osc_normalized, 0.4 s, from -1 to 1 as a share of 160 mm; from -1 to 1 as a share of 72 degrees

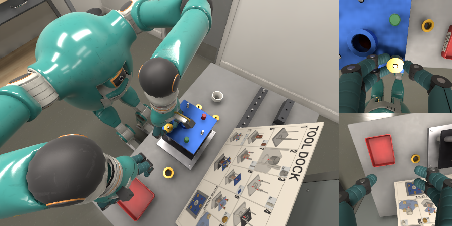R 518 -234 227, 1 1 -100, 10 99 1, 62, tips 0 -40 145, 12 39 146, -12 39 146. L 487 -53 180, 0 1 -100, -1 -100 -1, 18, tips 0 20 146, 12 -17 146, -12 -15 146. Base. Camera 626 -185 634, -32 34 -88, 79 61 -6

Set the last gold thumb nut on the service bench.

[0.000, 0.000, 0.000, 0.000, 0.000, 0.000, 0.00, 0.000, 0.000, 0.000, 0.000, 0.000, 0.000, 0.000, 0.000, 0.000, 0.001, 0.000, 0.017, 0.000, 0.000, 0.000, 0.97, 0.000, -0.030, -0.013, 0.000, 0.021, -0.008, 0.000, 0.030, -0.010, 0.000, 0.000, 0.000]
